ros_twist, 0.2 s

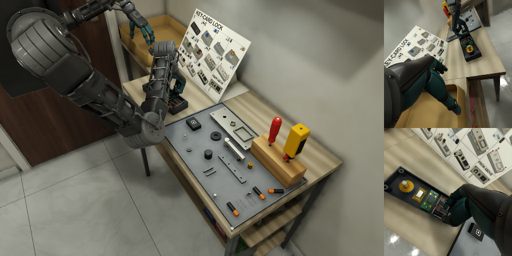R 431 -42 71, -41 -4 -91, 90 10 -42, 16, tips 15 31 124, 24 62 125, 6 62 125, -10 40 66. L 473 336 153, 0 -1 -100, -42 91 -1, 96, tips 15 12 123, 21 -106 124, 4 -106 125, -13 -107 122. Base. Camera 33 -870 783, 37 60 -71, 85 -53 -1

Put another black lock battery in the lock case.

right_twist: {linear: {x: -0.032, y: -0.211, z: 0.035}, angular: {x: -0.03, y: -0.13, z: -0.65}}
right_gripper: {position: 0.016}
right_thumb: {thumb_x: 0.000, thumb_y: 0.000, thumb_z: 0.000}
right_index: {index_x: 0.000, index_y: 0.000, index_z: 0.000}
right_middle: {middle_x: 0.000, middle_y: 0.000, middle_z: 0.000}
right_ring: {ring_x: 0.000, ring_y: 0.000, ring_z: 0.000}
left_twist: {linear: {x: 0.000, y: 0.000, z: 0.000}, angular: {x: 0.00, y: 0.00, z: 0.00}}
left_gripper: {position: 0.096}
left_thumb: {thumb_x: 0.000, thumb_y: 0.000, thumb_z: 0.000}
left_index: {index_x: 0.000, index_y: 0.000, index_z: 0.000}
left_middle: {middle_x: 0.000, middle_y: 0.000, middle_z: 0.000}
left_ring: {ring_x: 0.000, ring_y: 0.000, ring_z: 0.000}
cmd_vel: {linear: {x: 0.000, y: 0.000}, angular: {z: 0.00}}
